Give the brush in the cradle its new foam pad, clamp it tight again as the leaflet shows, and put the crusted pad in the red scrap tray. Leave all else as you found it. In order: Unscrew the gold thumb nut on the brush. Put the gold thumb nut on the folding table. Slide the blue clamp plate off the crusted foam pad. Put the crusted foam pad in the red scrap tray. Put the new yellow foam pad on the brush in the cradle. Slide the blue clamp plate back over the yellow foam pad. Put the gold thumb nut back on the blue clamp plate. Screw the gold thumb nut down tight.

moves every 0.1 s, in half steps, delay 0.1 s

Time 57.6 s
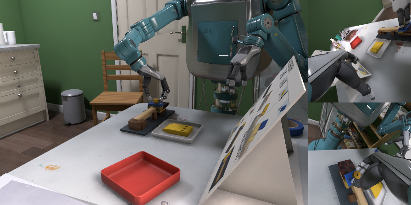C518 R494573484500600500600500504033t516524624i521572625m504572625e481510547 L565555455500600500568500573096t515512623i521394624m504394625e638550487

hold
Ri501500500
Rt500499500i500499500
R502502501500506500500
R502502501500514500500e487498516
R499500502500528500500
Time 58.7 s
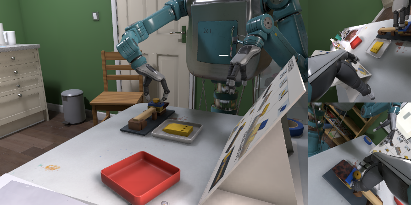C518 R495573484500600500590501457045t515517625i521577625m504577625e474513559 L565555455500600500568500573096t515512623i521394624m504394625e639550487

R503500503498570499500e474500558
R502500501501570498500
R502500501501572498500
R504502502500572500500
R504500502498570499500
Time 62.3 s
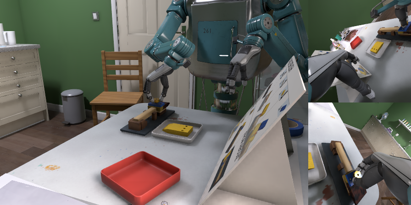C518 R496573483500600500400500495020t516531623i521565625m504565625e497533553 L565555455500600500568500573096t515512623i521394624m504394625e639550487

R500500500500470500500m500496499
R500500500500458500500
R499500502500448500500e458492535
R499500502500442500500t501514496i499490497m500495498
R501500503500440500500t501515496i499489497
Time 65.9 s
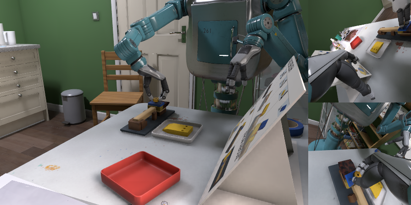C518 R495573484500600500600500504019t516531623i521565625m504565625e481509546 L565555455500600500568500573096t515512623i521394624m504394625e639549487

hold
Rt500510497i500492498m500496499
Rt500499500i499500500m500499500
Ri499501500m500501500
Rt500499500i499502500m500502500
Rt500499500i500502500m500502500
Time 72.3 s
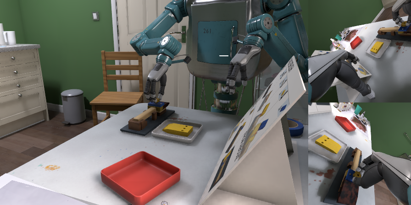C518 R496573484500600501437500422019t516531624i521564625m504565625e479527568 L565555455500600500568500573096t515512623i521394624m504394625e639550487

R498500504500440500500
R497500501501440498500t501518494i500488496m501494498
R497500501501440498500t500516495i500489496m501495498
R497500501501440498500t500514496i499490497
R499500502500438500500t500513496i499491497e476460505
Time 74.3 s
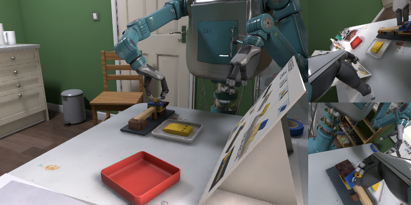C518 R495572484501600499600499491019t516531624i521564625m504565625e477509552 L565555455500600500568500573096t515512623i521394624m504394625e638550487

R498500499502480501500
R500500500502492501500
Rt499517494
hold
hold
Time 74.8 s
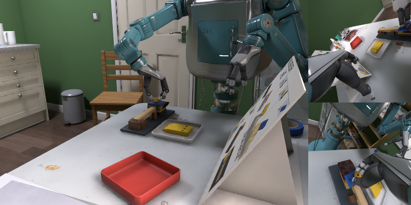C518 R495572484501600500600499503019t516531624i521565625m504565625e480508547 L565555455500600500568500573096t515512623i521394624m504394625e638550487

Rt500508498i500494498m500497499
Rt501500500i500499500m500499500
Rt501499500i500501500m500501500
Rt500498500i500501500m500501500
Rt500498500i500502500m500502500
Rt500497500i500502500m500503500
Rt500491500i500509500m500508500
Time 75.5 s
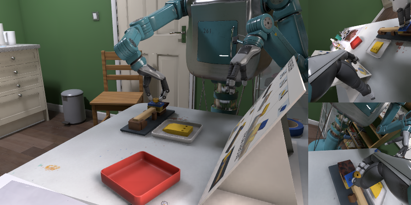C518 R495572484500600500600500503024t516528624i521567625m504567625e480508547 L565555455500600500568500573096t515512623i521394624m504394625e639550487

R500500500t499490500i500510500m500509500
Rt499491500i500507500
hold
hold
hold
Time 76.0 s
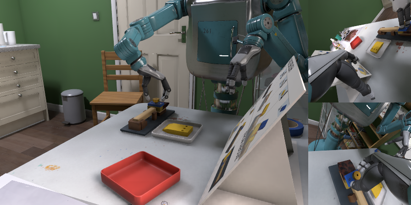C518 R495572484500600500600500503043t515518624i521577625m504576625e481508547 L565555455500600500568500573096t515512623i521394624m504394625e639550487

R500500500500504500500
R500500500500514500500
R500500500500528500500e475500529
R500500500500542500500
R499500502500554500500
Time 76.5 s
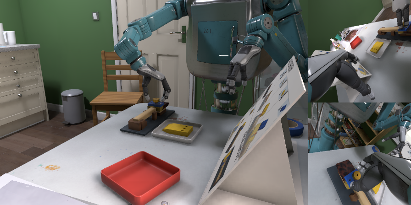C518 R494572484500600500599500489045t515517624i521577625m504577625e478509550 L565555455500600500568500573096t515512623i521394624m504394625e639550487

R501502503500564500500
R502500501498568499500
R504500502498570499500e469498561
R502500501500572500500
R502500501500572500500
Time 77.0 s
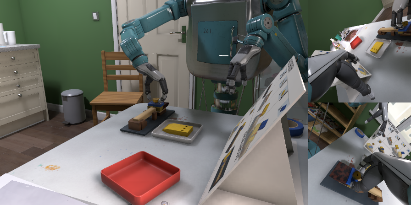C518 R495573485499600500577501436045t515517624i521577625m504577625e469510565 L565555455500600500568500573096t515512623i521394624m504394625e639550487

R502500501501572498500
R504500502499570497500
R504500502498570499500
R504502502500572500500
R501500498500574500500
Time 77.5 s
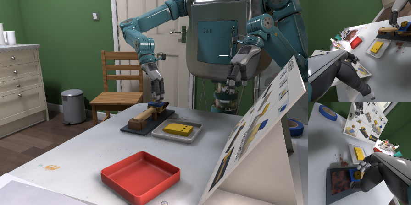C518 R496573485500600500524500403045t515517624i521577625m504577625e465509574 L565555455500600500568500573096t515512623i521394624m504394625e639550487

R500500496498572499500
R499500497498572499500
R501500498500572500500
R503500499501572503500
R503502497501572503500e536530459
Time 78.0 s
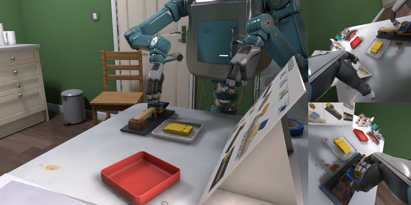C518 R496573485501600500466500406045t515517624i521577625m504577625e471519573 L565555455500600500568500573096t515512623i521394624m504394625e639550487

R502502496500572500500
R499502497500572500500
R501502498502572501500
R501502498502570501500e550516447
R501502498502566501500
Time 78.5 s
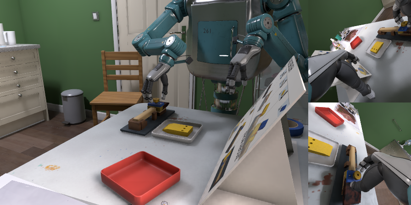C518 R496573484501600500413500451045t515517624i521577625m504577625e482527562 L565555455500600500568500573096t515512623i521394624m504394625e639550487

R501502498502560501500
R503502499502550501500
R501500498501536503500
R500500500499522502500
hold
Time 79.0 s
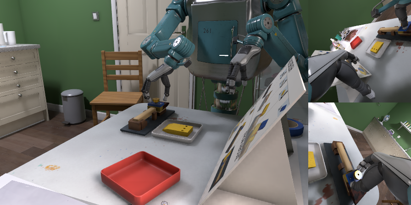C518 R496573483500600500400500494045t515517624i521577625m504577625e493529552 L565555455500600500568500573096t515512623i521394624m504394625e639549487

R502500501500502500500
hold
hold
Rt500503500i500497500m500497500
Rt500509500i500491500m500492500
Rt500512500i500488500m500488500
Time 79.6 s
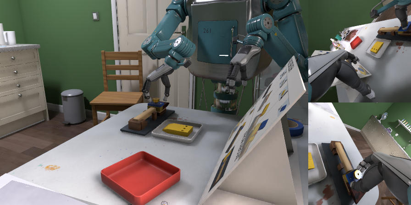C518 R497573483500600500400500496044t515517624i521576626m504576625e494529552 L565555455500600500568500573096t515512623i521394624m504394625e639549487

Rt500508500i500492500m500492500
Rt500504499i500497499m500499499
Rt501509497i500494497m500500498
Rt502517495i499489496m500497498
Rt501511497i499492498m500498499
R500500500500498500500t500507499m500497500
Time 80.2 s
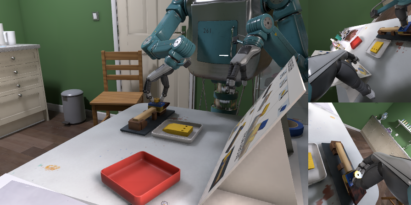C518 R497573483500600500400500496021t516530623i521566624m504567624e494529552 L565555455500600500568500573096t515512623i521394624m504394625e639549487

R498498499500492500500t500508498i500491498m500497500
R498498499500482500500t501510497i500490497m500496499
R500498500500470500500t501513496i500489497m500495499
R499500502500458500500e463490526
R499500502500448500500
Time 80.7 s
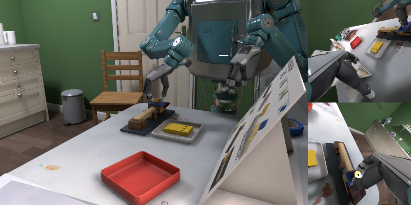C518 R496573483500600500401500484020t515531623i521565625m504566624e491529554 L565555455500600500568500573096t515512623i521394624m504394625e639549487

R501498503500442500500t501514496
R501498503501440498500t501515496i499489497m500495499
R499500502501440498500t502517495i499488497m501494498
R499500502500440500500t502519494i499486496m501493498e457476541
R499498502500440500500
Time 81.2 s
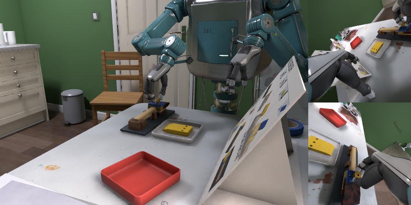C518 R496573484500600500422500438019t515531623i521564625m504565625e480526564 L565555455500600500568500573096t515512623i521394624m504394625e639550487

R499498502501440498500t502521493i499485495m500492497
R497500501499438497500
R497500501498438499500
R497498503500440500500t503519494i499487496
R497498503501440498500e472462515
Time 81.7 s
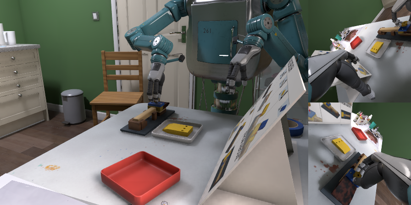C518 R496573484500600500461500408019t515531623i521563625m504565625e471519573 L565555455500600500568500573096t515512623i521394624m504394625e639549487

R497498501501440498500t503517495i499488497m500493498
R497500501500440500500t502516495m500494498
R497500501500440500500t501515495i500489496
R496498500501440498500t501514496i500490496m501495498
R496498500501440498500t501512497i500491497
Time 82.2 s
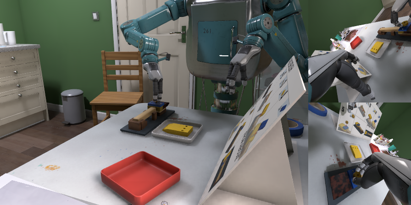C518 R496573485499600500521500402019t515530624i521564626m504565625e466510574 L565555455500600500568500573096t515512623i521394624m504394625e639550487

R496498498500438500500
R498500499500438500500t501514496
R499500497500438500500i499490497
R498500499500438500500i499491497
R498500499500438500500
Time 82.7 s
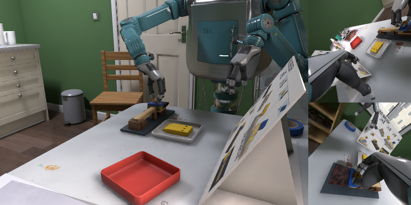C518 R495572485500600500564500424019t515530624i522564625m504565625e467508569 L565555455500600500568500573096t515512623i521394624m504394625e639550487

R499500497500438500500
R499500497500438500500
R499500497502440501500
R499500497501446503500
R499500497499452502500
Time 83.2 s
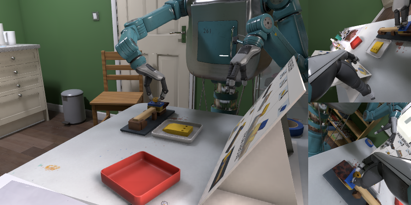C518 R495572484501600500597499474019t515530624i522564625m504565625e474509555 L565555455500600500568500573096t515512623i521394624m504394625e638550487

R496500498499462502500
R498500499501474503500t502515496
R499500497501486503500
hold
R498500499
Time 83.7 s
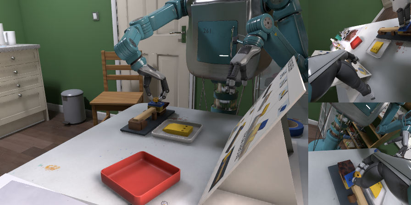C518 R495572484501600500600499503019t516530624i522564625m504565625e480508546 L565555455500600500568500573096t515512623i521394624m504394625e638550487

hold
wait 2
R498498499
R497496501
R497494501e496490500
R500494500
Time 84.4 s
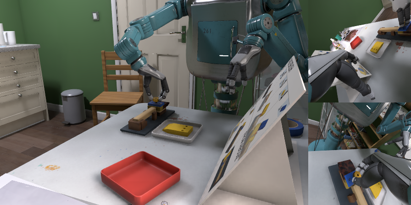C518 R495572484500600500600500504019t516530624i522564625m504565625e480507546 L565555455500600500568500573096t515512623i521394624m504394625e639550487

R502494501t500509497i499493498m500495498
R502496501
R501496498
R501496498t501511497
R500494500t501513496i500492498
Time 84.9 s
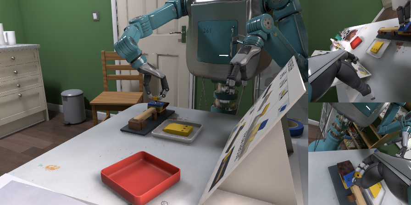C518 R495571484500600500600500504020t515529624i521564625m504564625e480506546 L565555455500600500568500573096t515512623i521394624m504394625e639549487

Rt501515496i500491498m500495498
Rm500494498
hold
hold
R500488500500502500500t501511497i499493498m500495498
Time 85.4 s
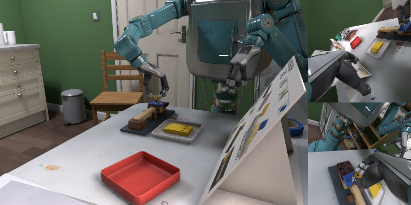C518 R495570484500600500600500504019t515530624i522564626m504565625e479506547 L565555455500600500568500573096t515512623i521394624m504394625e639549487

R497478501500506500500t501510497
R491480505500510500500i499494498
R485488511500516500500t501509497m501496498
R470494520500524500500
R454500529500528500500t501511497
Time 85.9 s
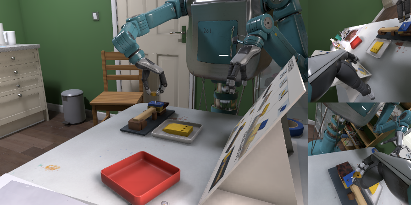C518 R492566485500600500600500494020t515529624i521564625m504564624e476504550 L565555455500600500568500573096t515512623i521394624m504394625e639549487

R443504533500530500500t501514496i499492498m500495498
R439506533501530498500t501516496i499491497m500494498e469498554
R444508531501530498500
R452514528500528500500
R460528523500524500500
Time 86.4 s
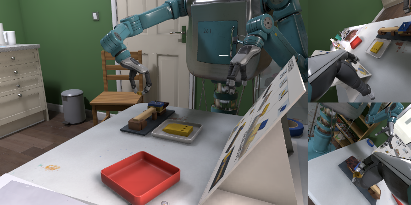C518 R478568494500600500595500468019t515530624i521563625m504564624e468505564 L565555455500600500568500573096t515512623i521394624m504394625e639550487

R468542519500520500500t501514496i500492498
R479554515500516500500t501513496
R488558508499512502500i500493498m500495498
R495556502t501512497
R499548502500502500500
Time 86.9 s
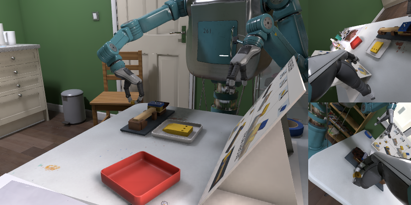C518 R472579498500600500589500454019t515530624i521564625m504564624e467510570 L565555455500600500568500573096t515512623i521394624m504394625e639550487

R500536500t501511497
R500524500i499494498
R500512500
Rt501511497
hold
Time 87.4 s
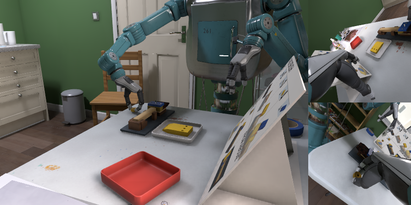C518 R472587498500600500589500453020t515530624i521564625m504564624e470514568 L565555455500600500568500573096t515512623i521394624m504394625e639550487

Rt501512497
Ri500493498
R498500499
R498504499
R501508498
R500510500
R500508500
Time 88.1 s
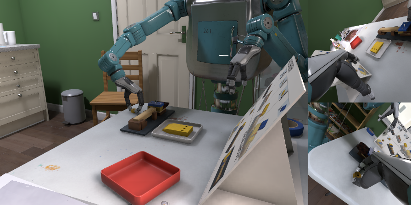C518 R472588498500600500589500454020t515530624i521564625m504564624e471515567 L565555455500600500568500573096t515512623i521394624m504394625e639550487

hold
Rt501513496i500492498
Rt502515496i499491498m501494498
Rt502517495i499490498
Rt501513496i499492498m500495498
Rt500504499i500497499m500498499
Rt500499500i501501500m499500500
Rt500499500i500502500m500502500
Rt500498500i500502500m500502500
Rt500498500i500503500m500503500
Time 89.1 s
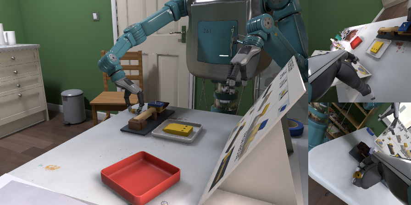C518 R472589497500600500589500454023t515528624i521565626m504566624e471515567 L565555455500600500568500573096t515512623i521394624m504394625e639550487

Rt500494500i500506500m500506500
Rt500490500i500512499m500510500
Ri500512499m500508500
Rm500504501
Ri500501500m500501501
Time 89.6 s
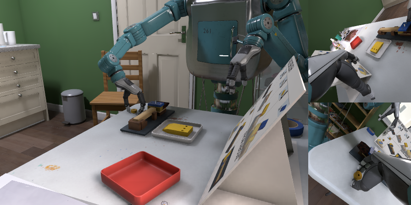C518 R472589498500600500589500454043t515519624i521577625m504576624e471515567 L565555455500600500568500573096t515512623i521394624m504394625e639550487

Ri500498501
R500498500t500499500i500498501m500501500
R498488499e492488503
R498476499t500498500i500501500m500502500e487482510
R500462500e483478515
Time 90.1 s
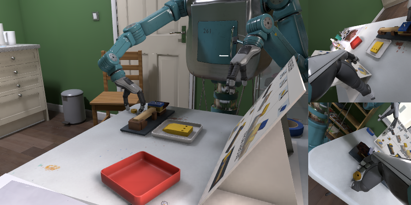C518 R471587497500600500589500454045t515517624i521577626m504577625e471514567 L565555455500600500568500573096t515512623i521394624m504394625e639550487

R499452502500502500500t500497500i500503500m500502500e481476520
R493446506500510500500t500495500i500505500m500505500e478474532
R486446514500518500500t500498500i500502500m500503500
R474448526500522500500t500493500i500506500m501507500
R463452539500522500500t500498500i500502500m501502500
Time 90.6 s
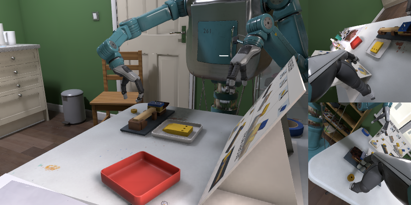C518 R470576499500600500585501448053t515513624i521581626m504581625e465508574 L565555455500600500568500573096t515512623i521394624m504394625e638550487

R453464546498520499500t500493500i500507500m500507500
R453476546499518497500t500498500i500502500m500501500
R461486536501514498500t500493500i500507500m500506500
R472492525500510500500t500493500i500506500m500506500
R484496513
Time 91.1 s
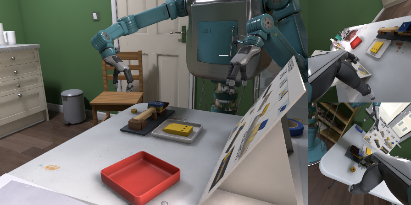C518 R459568509500600500575500434065t515507624i522587626m504587625e461504588 L565555455500600500568500573096t515512623i521394624m504394625e639550487

R493498506
hold
hold
L491500505500504500500
L481500510500510500500
L468500515500518500500t500495501i500503501m500502500
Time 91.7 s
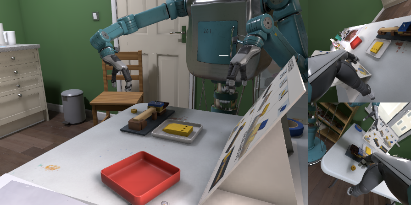C518 R457567511500600499573500432076t515501624i522592626m504592625e460503590 L565555456500600500569500573096t515512623i521394624m504394625e638550487

L458500519500524500500t500498501i500502501
L449502524500530500500t500491502i500506502m500505500
L443504529500534500500t500499500i500503500m500502500
L438502529500536500500t500497501i500501500
L437500528501534503500t500492501i500502500m500502500
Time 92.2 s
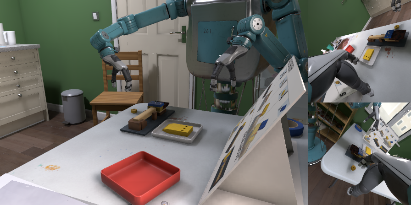C518 R457567511500600500574500432076t515501624i522592626m504592625e460503590 L553556461501600500583500555092t515506625i521400626m504398625e631550483

L437500528501534503500t500499500i500499499m500503500
L436500530502536501500t500493501i500499500
L437502528500536500500t500503499i500493498m500502500
L437504526500534500500t500501499i500496498m500503500
L438508524499534502500m500503500
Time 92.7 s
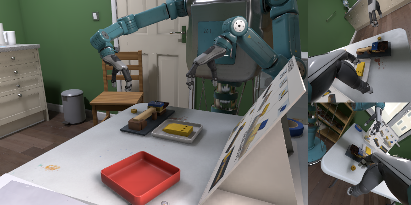C518 R457567511500600500574500432076t515501624i522592626m504592625e460503590 L536556469501600500597500526084t515501625i521403627m504400625e618548478

L438512524501534503500t500499500i500499499m500504500
L436514526502534501500t500499500i500497498
L434516525500536500500t500498500i500499498m500503500
L433518527499536502500t500495500i500497499
L433520527501534503500t500483501i500504501m500506500e454472479
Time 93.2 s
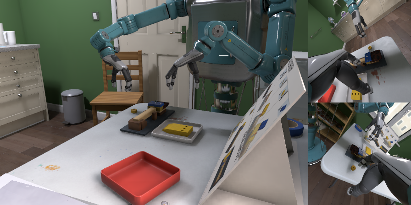C518 R457567511500600500574500432076t515501624i522592626m504592625e460503590 L520559475501600500600499495082t515502625i521404627m504405625e605545476

L431522526502534501500t500499500i500498499m500502500e453460466
L432524520500534500500t500502500i500501499e447460472
L438524520499532502500i500503498m500499500e445470493
L444520520501526503500t500502499m500501500
L459514516501520503500i501501497m500501500
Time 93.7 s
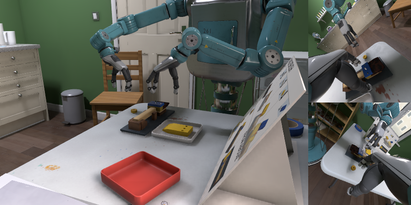C518 R457567511500600500574500432076t515501624i522592626m504592625e461503590 L502565481501600500593499464075t515497625i520407628m504408625e592537471

L472512510500514500500t500492500i500497500m500504500
L486506503500508500500t499500500i500501500m499500500
L495502502t500501500m500499500
Li500502499
Lt500502500
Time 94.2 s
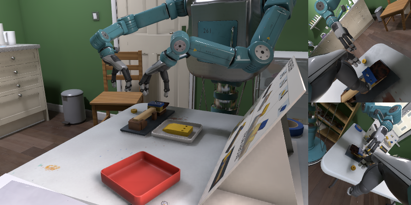C518 R457567511500600500574500432076t515501624i522592626m504592625e461503590 L495567484500600500589500454071t515496625i521409626m504409625e585534472

hold
L501502498
L501508498i500501500
L501514498t500497500i500503500m500501500
L500518500t500493500i500506500m500503500
L500522500t500499500i500502500m500501500
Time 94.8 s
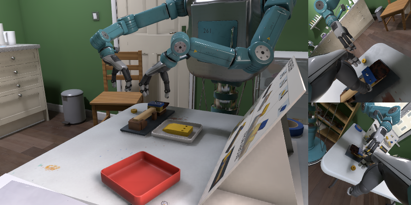C518 R457567511500600499574500432076t515501624i522592626m504592625e461503590 L495568483500600500589500454074t515498625i521409625m504409625e585534472

L500526500i500499500m500501500
L500528500t500502500i500499500m500501500
L500526500
L500520500t500498500i500502500
L498514499t500499500i501500500
